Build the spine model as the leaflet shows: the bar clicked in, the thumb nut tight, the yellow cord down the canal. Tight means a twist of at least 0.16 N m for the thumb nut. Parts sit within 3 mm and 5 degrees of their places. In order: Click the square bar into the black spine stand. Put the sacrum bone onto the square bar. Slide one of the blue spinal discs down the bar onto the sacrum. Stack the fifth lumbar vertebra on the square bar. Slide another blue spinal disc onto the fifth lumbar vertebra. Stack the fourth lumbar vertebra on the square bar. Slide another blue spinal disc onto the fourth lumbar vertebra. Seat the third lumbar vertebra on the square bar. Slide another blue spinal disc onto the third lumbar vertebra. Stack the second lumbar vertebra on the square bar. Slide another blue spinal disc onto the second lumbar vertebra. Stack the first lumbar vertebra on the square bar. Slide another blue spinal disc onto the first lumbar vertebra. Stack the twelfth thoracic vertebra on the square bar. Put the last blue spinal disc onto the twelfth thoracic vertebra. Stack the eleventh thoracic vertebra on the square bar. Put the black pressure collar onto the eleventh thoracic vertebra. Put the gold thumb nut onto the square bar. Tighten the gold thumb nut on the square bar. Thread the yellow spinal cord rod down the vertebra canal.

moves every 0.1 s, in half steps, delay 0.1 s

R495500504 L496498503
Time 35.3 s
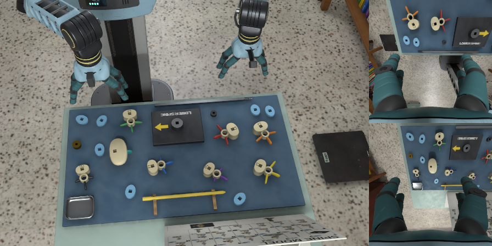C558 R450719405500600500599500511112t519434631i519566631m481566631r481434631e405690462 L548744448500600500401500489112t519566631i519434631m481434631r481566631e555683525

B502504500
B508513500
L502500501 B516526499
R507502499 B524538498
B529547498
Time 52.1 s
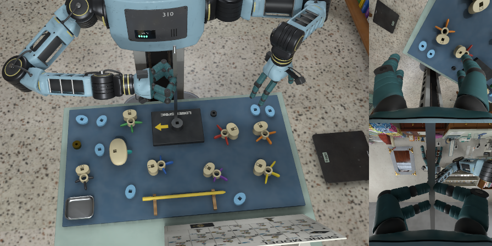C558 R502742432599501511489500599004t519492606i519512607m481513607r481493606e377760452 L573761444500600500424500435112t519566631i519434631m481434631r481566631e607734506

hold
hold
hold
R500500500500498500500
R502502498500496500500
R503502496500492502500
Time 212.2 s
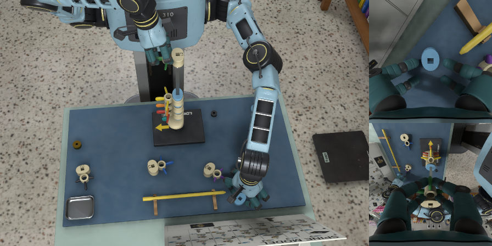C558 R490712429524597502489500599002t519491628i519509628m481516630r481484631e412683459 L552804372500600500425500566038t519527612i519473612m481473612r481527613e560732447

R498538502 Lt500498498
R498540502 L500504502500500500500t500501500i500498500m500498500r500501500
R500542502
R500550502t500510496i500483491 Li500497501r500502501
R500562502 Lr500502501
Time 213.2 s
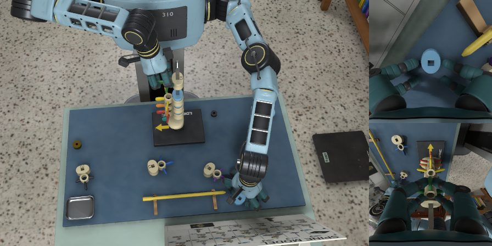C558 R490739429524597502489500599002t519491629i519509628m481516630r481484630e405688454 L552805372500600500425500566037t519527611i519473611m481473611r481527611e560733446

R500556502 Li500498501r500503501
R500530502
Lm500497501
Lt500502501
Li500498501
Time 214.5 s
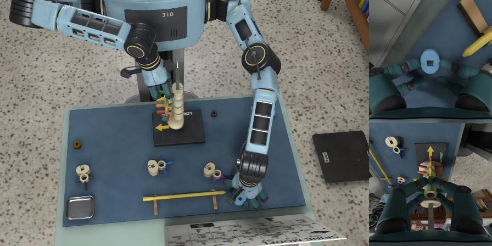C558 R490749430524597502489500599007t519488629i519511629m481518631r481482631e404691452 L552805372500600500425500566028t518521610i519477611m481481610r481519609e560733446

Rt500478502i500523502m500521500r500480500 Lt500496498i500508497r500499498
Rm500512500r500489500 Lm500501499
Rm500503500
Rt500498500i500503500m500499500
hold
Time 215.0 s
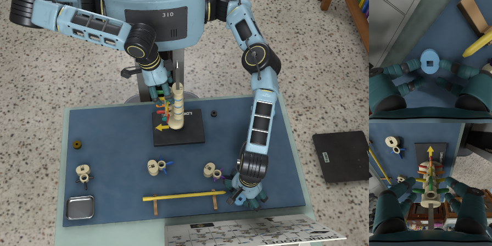C558 R490749429524597503489500599056t519464631i519536631m481538631r481462631e404691452 L552805372500600500425500566027t518521610i519477610m481483608r481517607e560733446

hold
R494488501
R486466500
R462444497500496502500
R432428495500490502500
R400448493499476506500
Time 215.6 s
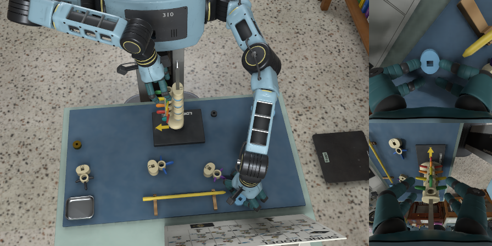C558 R487743429524597503488500599057t519463631i519537631m481537631r481463631e402691453 L552805372500600500425500566027t518521610i519477610m481483608r481517607e560733446

R374488491496454512500e423528516
R360530489496436518500e418542511 L497498504
R354556491493426519500e418552511 L499492504
R352566490491422521500e415560515 L499484504
R352570492489420519500e414566523 L499474504
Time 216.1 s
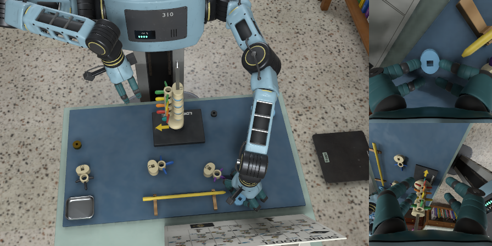C558 R461744427515599506454501589057t519463631i519537631m481537631r481463631e387696457 L552805372500600500425500566027t518521610i519478610m481483608r481517607e560733446

R351570494487422519500e415568535 L499458504
R353568495486424516500 L497442506
R370562495488436515500 L490422515
R392552496492456511500 L480402528
R426536498495474507500 L468386544
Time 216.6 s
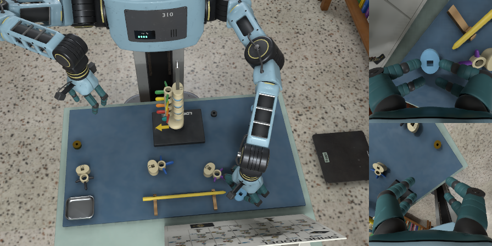C558 R432757425503600502417501555057t519463631i519537631m481537631r481463631e368711465 L551795373500600500425500566027t518521610i519478610m481483608r481517607e561728447

R458520500 L458380559500498500500
L450378570
L446378574502498500500
L444378573e511428542
L444378573504498503500e503432541
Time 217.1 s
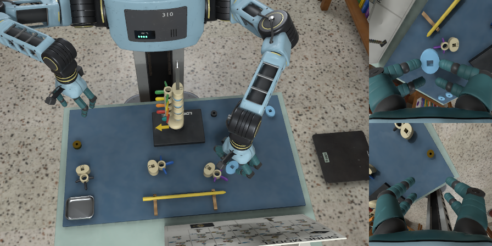C558 R425761425500600500413500548057t519463631i519537631m481537631r481463631e363717469 L542771384501600499425501566027t518521610i519478610m481483608r481517607e569712455

L444378573
L444378573502498500500
L444378573502498500500
L444378573
L444378575502498500500e475448533
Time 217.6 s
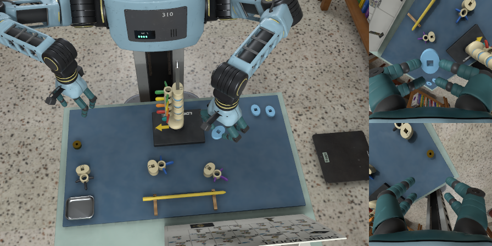C558 R424761425500600500413500548057t519463631i519537631m481537631r481463631e363717469 L530746398500600499424501565026t518521610i519478610m481483608r481517607e569698464

L442378573502498500500e469448532
L442378573e464450529
L442378573502498500500e460456527
L441386577502498500500e458458527
L437400582e460462529
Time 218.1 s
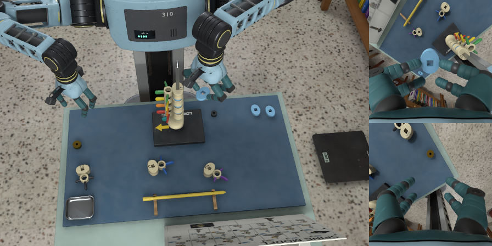C558 R424761425500600500413500548057t519463631i519537631m481537631r481463631e363717469 L519721413500600499423501564026t518521610i519478610m481483608r481517607e564688471

L432426588502498500500e468466530
L427458593e478472531
L436492586e490480527
L451522568e502490518
L468532546e507496509
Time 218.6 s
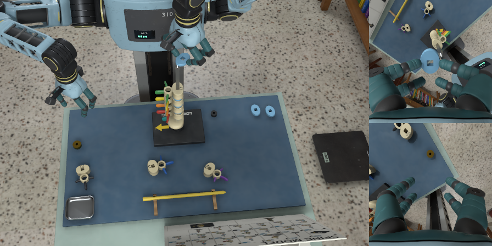C558 R424761425500600500413500548057t519463631i519537631m481537631r481463631e363717469 L505711430501600499422501563026t518521610i519478610m481483608r481517607e559681478

Le506500503
L494512511
hold
hold
hold
hold
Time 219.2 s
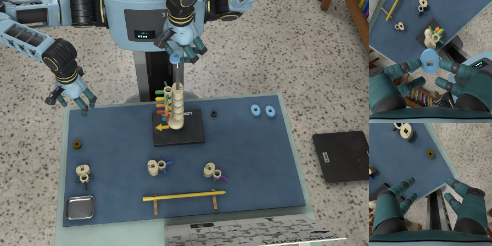C558 R424761425500600500413500548057t519463631i519537631m481537631r481463631e363717469 L502715434500600500422500563026t518521609i519478610m481483608r481517607e560681480

hold
L504500501
R504498503
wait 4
L503502504
L503506504498502500500
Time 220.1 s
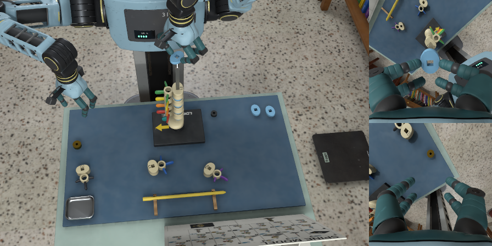C558 R425761425500600500413500548057t519463631i519537631m481537631r481463631e363717469 L502715434500600500422500563026t518521609i519478610m481483608r481517607e560681479

L503510504498504498500
L503512504
L503518504
L501522504
L501528504
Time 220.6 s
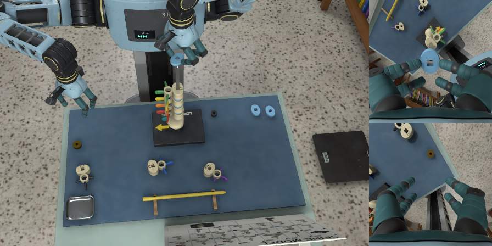C558 R425761425500600500413500548057t519463631i519537631m481537631r481463631e363717469 L503717434501600500423501564026t518521609i519478610m481483608r481517607e561681479

L501532504
L501534504
L504532503
L502522502
hold
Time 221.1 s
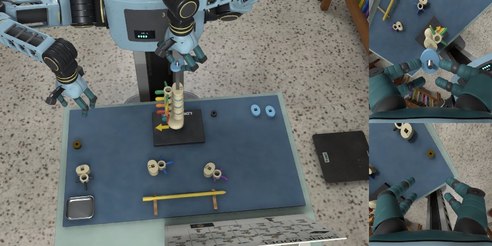C558 R425761425500600500413500548057t519463631i519537631m481537631r481463631e363717469 L503724434502600500423501564026t518521609i519478610m481483608r481517607e563682479

hold
hold
Lt500498499i500505497
Lt500499500i500502499
Lt500501500i500499500m500499500r500501500
Lt500503500i500497500m500497500r500503500
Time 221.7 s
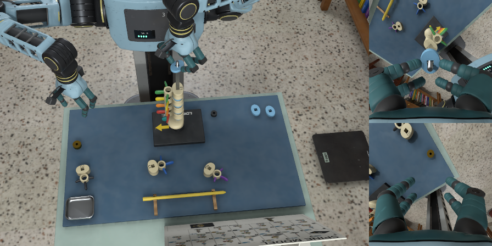C558 R425761425500600500413500548057t519463631i519537631m481537631r481463631e363717469 L503724434501600500423501564027t518521610i519478610m481483608r481517607e564683478

Lt500504500i500496501m500494500r500506500
Lt500507502i500494503m500491503r500509503
Lt500505503r500508504
Lt500502502i500498501m500495503
Lm500497502
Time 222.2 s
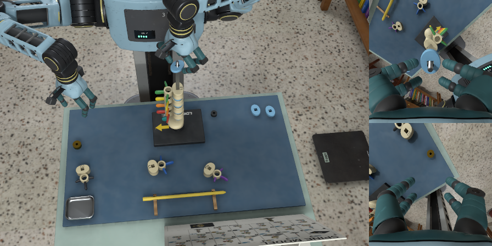C558 R425761425500600500413500548057t519463631i519537631m481537631r481463631e363717469 L503725434501600500423501564038t518527611i519472612m481476610r481524609e564683478

Li500501499
hold
Lt500500499
L502500502498500502500
L498500500489500509500e516498514
L497502496477500519500
L493504491464500529500
L492504487455498538500
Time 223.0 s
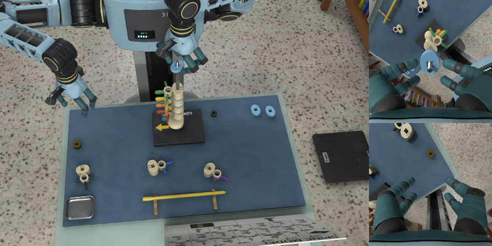C558 R425761425500600500413500548057t519463631i519537631m481537631r481463631e363717469 L502725434498600495423502564038t518527611i519473612m481473611r481527611e566683480

L490500485448498544500e584536537
L488496484447498547500e584546535
L488492484445500547500
L488488486445500547500e576556534
L489484489446500545500e573562530
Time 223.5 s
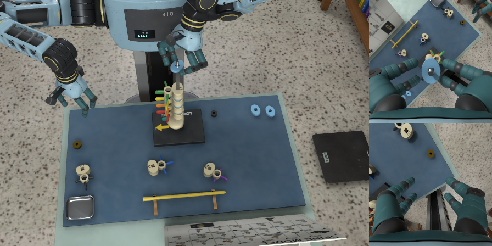C558 R425761425500600500413500548057t519463631i519537631m481537631r481463631e363717469 L499725429470588462422501563038t518527611i519473612m481473611r481527611e581689488

L491480491446500545500
L495480493452500540500
L496480497459500535500
L498486502473500523500
hold
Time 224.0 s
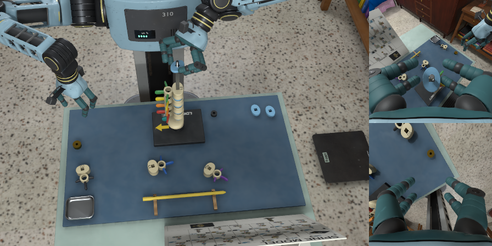C558 R425761425500600500413500548057t519463631i519537631m481537631r481463631e363717469 L497721426449557436422500562038t518527611i519473612m481473611r481527611e594700494

hold
hold
hold
L500500502t500497498i500503498m500503498r500497498
hold
Lt500497498i500503498
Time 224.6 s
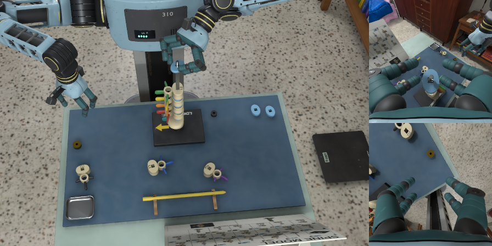C558 R425761425500600500413500548057t519463631i519537631m481537631r481463631e363717469 L496720426446550432422500562036t518526610i519474611m481474611r481526611e595702495

Lt500496499i500503499m500503499r500497499
Lt500496499i500503499m500504499r500496499
Lt500500499i500500499m500500499r500500499
Lt500499499i500502498m500503498r500497498
Lt500498499i500505498m500505497r500495497
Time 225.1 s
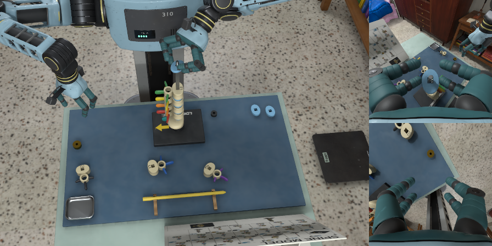C558 R425761425500600500413500548057t519463631i519537631m481537631r481463631e363717469 L496720426446550432422500562029t518522608i519477609m481476609r481524609e595702495

Lt500497498i500506497m500507496r500493496
Lt500496499i500506498m500507497r500492497
Lt500497499i500504498
Li500502499r500493497
hold
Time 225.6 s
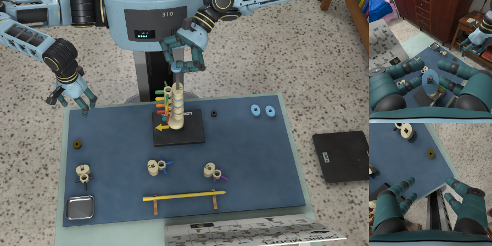C558 R425761425500600500413500548057t519463631i519537631m481537631r481463631e363717469 L496720426446550432422500562019t518518607i519483606m481478608r481522609e595702495

Lt500502502i500496503m500503500r500498500
Lm500503500r500497500
Lm500504501
Lt500501501r500496500
L502498502r500495499
Lm500505498
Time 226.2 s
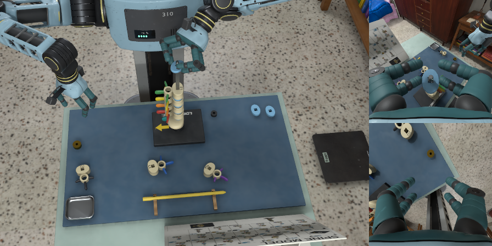C558 R425761425500600500413500548057t519463631i519537631m481537631r481463631e363717469 L496720426446550432422500562023t518519609i519480609m481478611r481523610e595702495

L502498500500490500500r500494498
L502498500500476500500m500506497e485484488
L504498499500458500500r500493497e473472476
L504500499500444500500m500506497r500492497
L506498499500436500500r500492496e442446464
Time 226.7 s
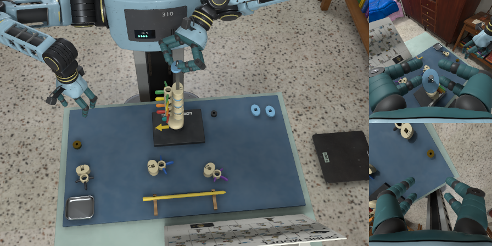C558 R425761425500600500413500548057t519463631i519537631m481537631r481463631e363717469 L497720426454550427416500554024t518520609i519480609m481478611r481523611e593700494

L508498499498432500500m500507496
L508498501498432500500r500491495e418438463
L508498501498432500500e412442460
L506498503498442500500e418452463
L506500503498452500500m500508495r500490495
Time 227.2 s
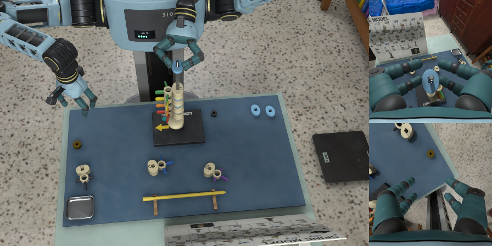C558 R425761425500600500413500548057t519463631i519537631m481537631r481463631e363717469 L499720425490551414401499511024t518520609i519480609m481478610r481522610e579688487

L504510503498470500500r500490494
L503522504m500509495
L504534503m500509495r500490494
L504546503r500490494
L502564502m500510494
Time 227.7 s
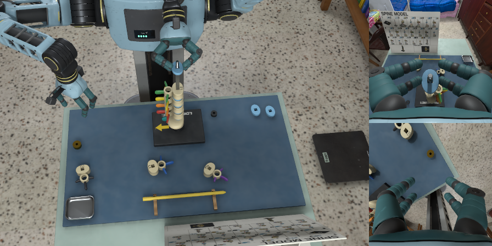C558 R425761425500600500413500548057t519463631i519537631m481537631r481463631e363717469 L500722425509550414401499489024t518520609i519480609m481478610r481521610e570683483

L502582502502500500500r500489494
L502588502m500511494
L502582502e477506473
L502564502m500511494
L501544504m500511493r500488493
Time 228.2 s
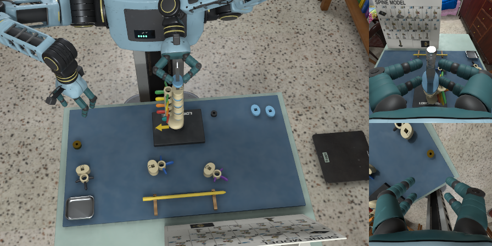C558 R425761425500600500413500548057t519463631i519537631m481537631r481463631e363717469 L500737425509550414401500489024t518520609i519480609m481478610r481521610e567685478

L502524502m500512493
hold
hold
Lm500513493
Lr500487492
